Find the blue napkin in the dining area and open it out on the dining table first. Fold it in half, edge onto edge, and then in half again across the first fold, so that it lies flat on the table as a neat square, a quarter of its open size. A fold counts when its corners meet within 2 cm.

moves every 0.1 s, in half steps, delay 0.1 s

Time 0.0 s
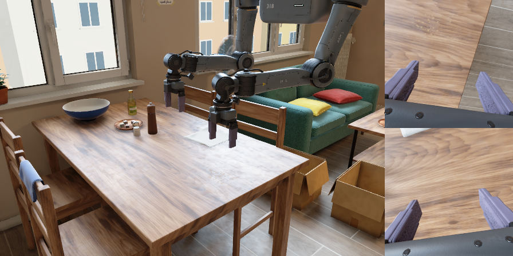C521 R480611596500600500563500422094e561563635 L528619515500600500563500422094e616559535

hold
B500499503
B498497509
B496493518
B495489528
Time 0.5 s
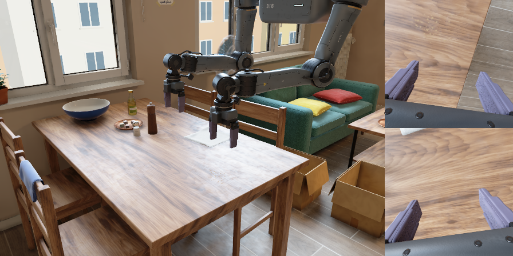C521 R480611595500600500564500424094e561563635 L529619514500600500564500424094e617559536

B494486536
B493483544
B491480552
B490477559
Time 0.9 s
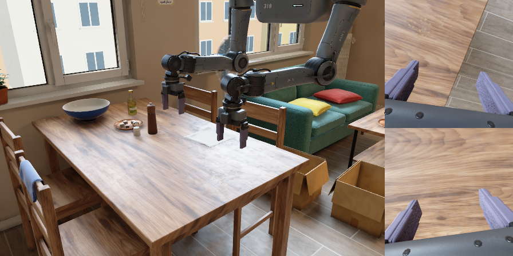C521 R479611586500600500573500432094e555563635 L537619512500600500573500432094e621559543

B490475564
B489473569
B488471573
B488470576
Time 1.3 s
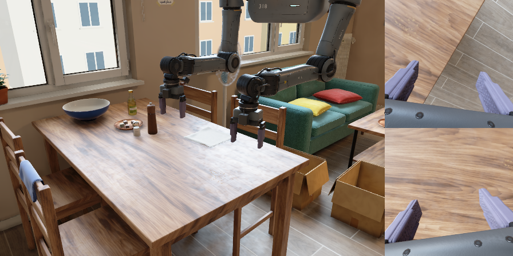C521 R479611571500600500586500448094e544563635 L552619510500600500586500448094e628559557

B488470579
B488469580
B488469579
B488470578
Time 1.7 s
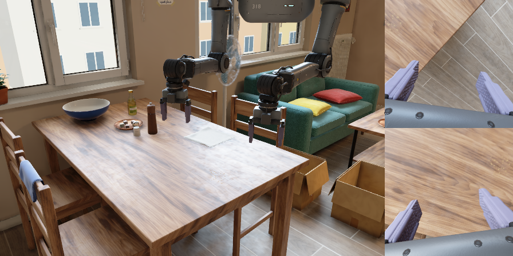C521 R484611553500600500596500471094e532563631 L569619512500600500596500471094e631559576

B488471575
B488472572
B489474567
B490476562
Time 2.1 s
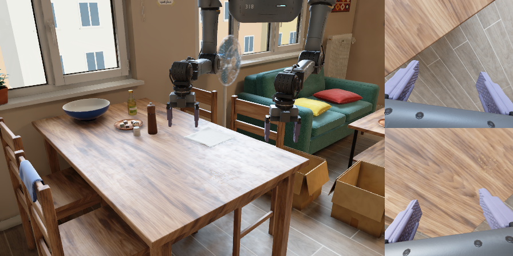C521 R492611538500600500600500493094e521563625 L585619518500600500600500493094e630559594

B491478556
B492481549
B493484541
B495487533
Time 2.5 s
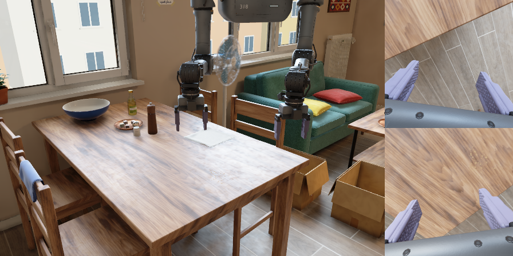C521 R500611529500600500600500510094e513563619 L594619524500600500600500510094e627559608

B496491525
B497494515
B499498506
hold
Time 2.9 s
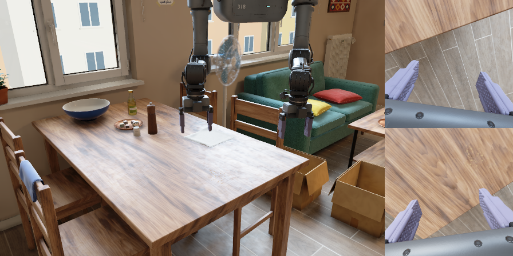C521 R504611525500600500599500516094e511563615 L598619527500600500599500517094e625559613

hold
hold
hold
hold
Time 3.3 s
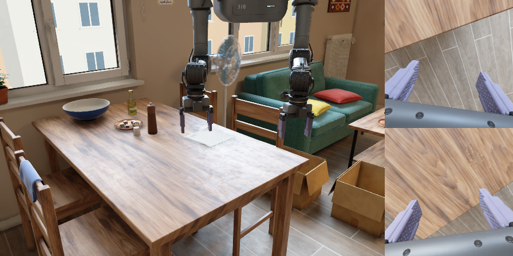C521 R504611525500600500599500516094e511563615 L598619527500600500599500516094e625559613

R478494501496504502476 L506492500498502500500
R454486504492510504500 L512484500496502500500
R430478507490516504500 L516478503494504500500
R414472509488522504500 L520474503492506500500
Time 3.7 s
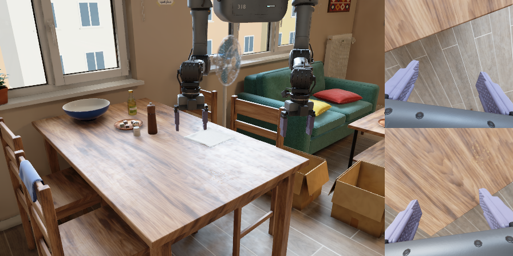C521 R497609526498600496599502511094e510563617 L600616527500600498599500515094e626559614

R404468508484524505500 L524470503492506500500
R396466508484524507500 L526466503492506500500
R394466510484524507500 L524466501490506500500
R394466510484524507500 L524466501490506500500
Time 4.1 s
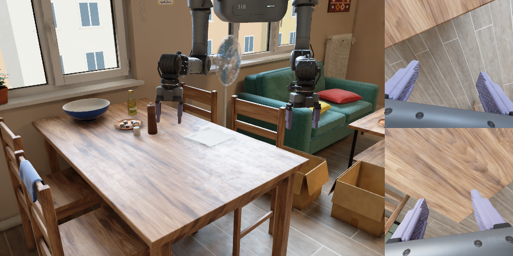C521 R475601528493599485600506492070e509563620 L605609527500600491599501510094e628561619

R396466510484524507500 L526466503492506500500
R396466510484524507500 L526466501492506500500
R394464508484526507500 L524466501490506500500
R394464510484526507500 L524468503490506500500
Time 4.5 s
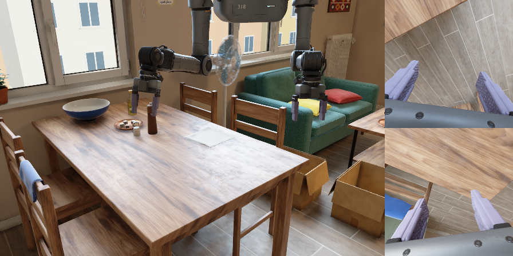C521 R452594530485596475596508473070e510563617 L611601528499599484600502506094e630562623

R394466510484524509500 L524466503492506500500
R394466510484524509500 L526466501492506500500
R394464510484524507500 L526466501490506500500
R393464512484526507500 L526466501490506500500
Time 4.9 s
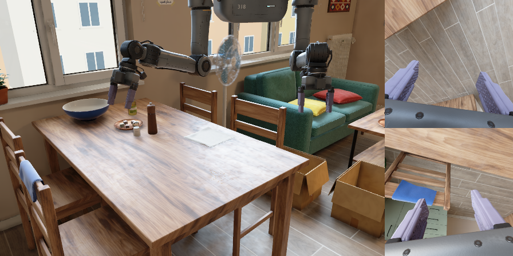C521 R428586532474591467589509454070e508563609 L617594528499597477600502501094e631562627

R393464512484526507500 L524466503492506500500
R393464512484524507500 L524466503492506498500
R394464510484524507500 L524466501490506498500
R396464510484524507500 L524466501490506500500
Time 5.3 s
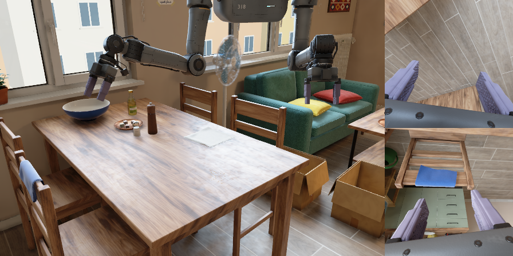C521 R404578535463584461578506438070e501560598 L622586529498595470600501496094e630563630

R399466512486524507500 L522468503492506500500
R410468511486522505500 L522470503492506500500
R430476509488516504500 L518478501494504500500
R452484506492512504500 L510486500496502500500
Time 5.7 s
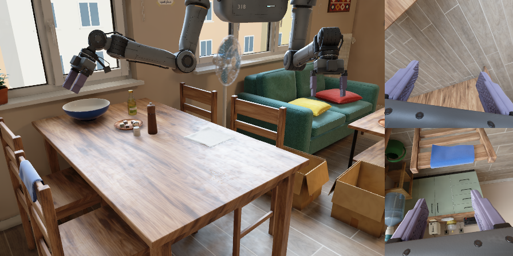C521 R383571537453578459566501425070e491556590 L627579529496593464600500491094e626563632

R476492503 L506492500
hold
hold
hold
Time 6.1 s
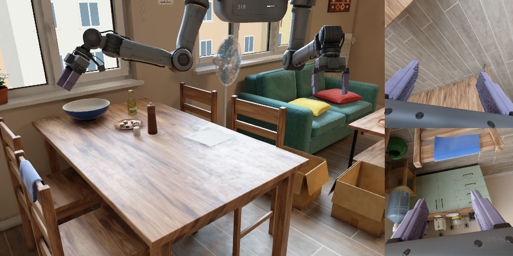C521 R378569538450577459563500422070e487554588 L628578529496593463600500490094e624563632

hold
R500506500 L500506500
R500514500e502514500 L500514500e498514500
R502524500e500528500 L500524500e496528498
R500534500e500538500 L500532500e498538498
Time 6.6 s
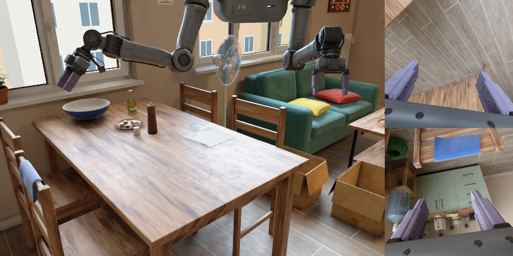C521 R378571538450577459563500422070e488555588 L628579529496593463600500491094e625564633

R500540500e500540500 L500540500e500540500
R500548500e502542500 L500550500e502542504
R500550500e504542500 L500550500e502542504
R500548500e502542500 L500548500e502542504
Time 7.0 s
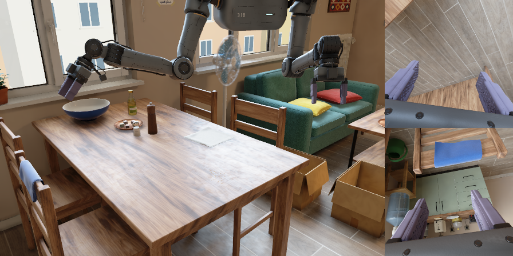C521 R378580538450577459563500422070e488564588 L628589529496593463600500491094e624572633

R500542500e502540500 L500542500e500540502
R500538500e500538500 L500538500e498538500
R500534500e500538500 L500534500e498538500
R500538500e500540500 L500538500e500540500
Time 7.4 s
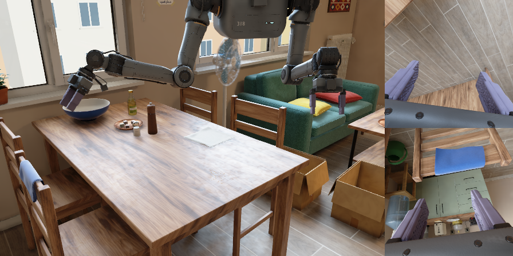C521 R378590538450577459563500422070e488573588 L628598529496593463600500491094e625581633

R500540500e500540500 L500540500e500540500
R500540500e500540500 L500540500e500540500
R500540500e500540500 L500540500e500540500
R500538500e500540500 L500538500e500540500
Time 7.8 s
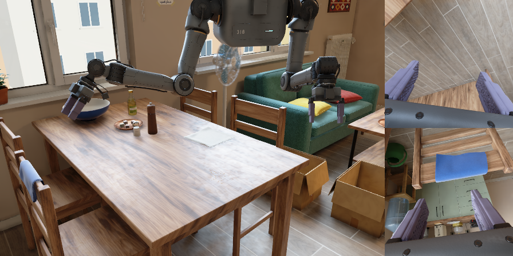C521 R378599538450577459563500422070e488581588 L628607529496593463600500491094e625590633

R500538500e500540500 L500538500e500540500
R500540500e500540500 L500540500e500540500
R500540500e500540500 L500540500e500540500
R500540500e500540500 L500538500e500540500
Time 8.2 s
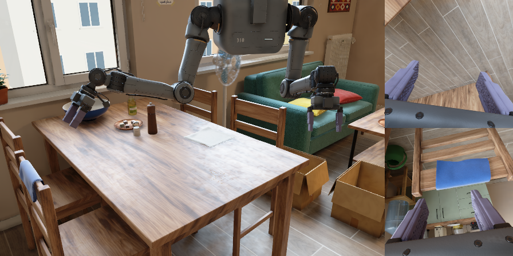C521 R378608538450577459563500422070e488590588 L628616529496593463600500491094e625599633

R500540500e500540500 L500540500e500540500
R500538500e500540500 L500540500e500540500
R500538500e500540500 L500538500e500540500
R500538500e500540500 L500538500e500540500
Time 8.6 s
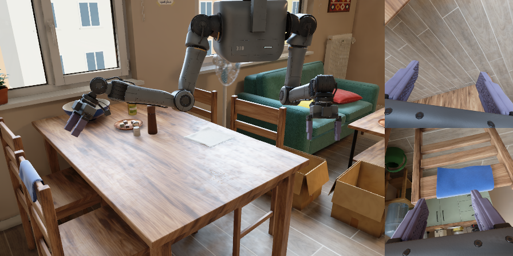C521 R378617538450577459563500422070e488599588 L628625529496593463600500491094e625608633

R500536500e498540500 L500536500e498540498
R500530500e496540500 L500530500e496540496
R500520500e496530500 L500520500e498530496
R500510500e498514500 L500510500e500514498
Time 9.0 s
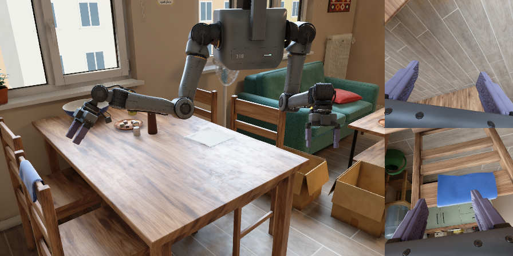C521 R378624538450577459563500422070e488608588 L628633529496593463600500491094e624617633

hold
hold
hold
hold
R498502498
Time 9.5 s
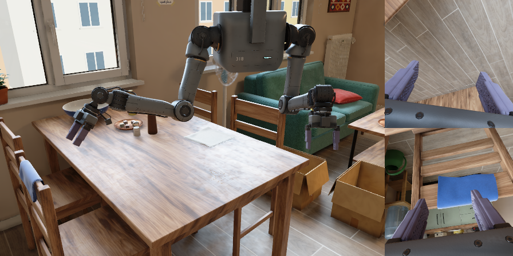C521 R378626538450577459563500422070e488610588 L628634529496593463600500491094e624619632

R488512492496500506500
R475524485492498510500
R465538481489498514500
R453544476485498517500
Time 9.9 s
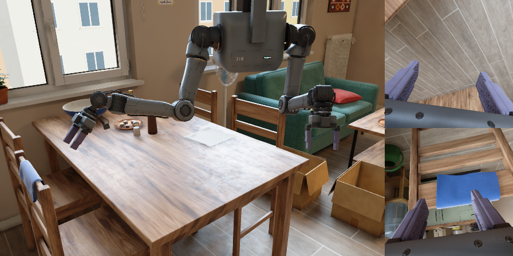C521 R374629535447572456564500423070e489609585 L628634529496593463600500491094e624619632

R449550472483498519500
R449552470483496521500
R451550472483496521500
R455544476485498519500
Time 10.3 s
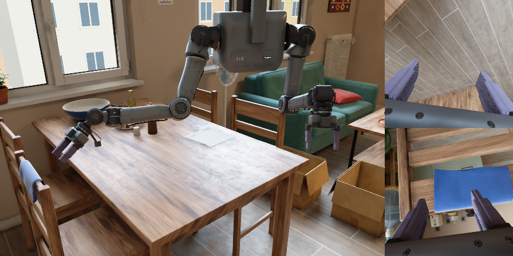C521 R363641529439558446566500425070e486606580 L628634529496593463600500491094e624619632

R465532483487498514500
R476522487492498510500
R488512494496500506500
hold
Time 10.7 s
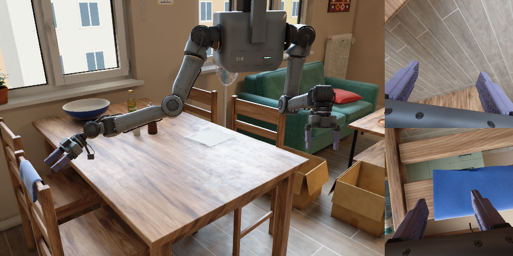C521 R357647525434547441567500425070e478603582 L628634529496593463600500491094e624619632

hold
hold
R482508491
R465514481
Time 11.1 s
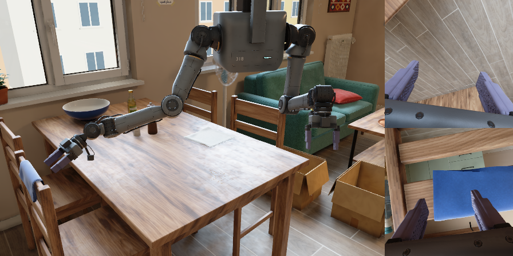C521 R356648525434547441566500425070e478603582 L628634529496593463600500491094e624619632

R457512476
R461512476
R471510481
R479506483
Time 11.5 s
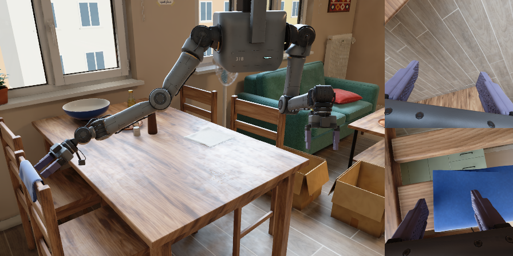C521 R348651520434547441566500425070e465596583 L628634529496593463600500491094e624619632

R483504485
R484502487
R490502494
hold
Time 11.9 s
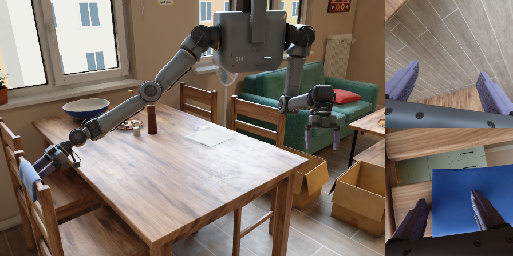C521 R344651517434547442566500425070e454588584 L628634530496593463600500491094e624619632

hold
hold
hold
R496496496500498500460
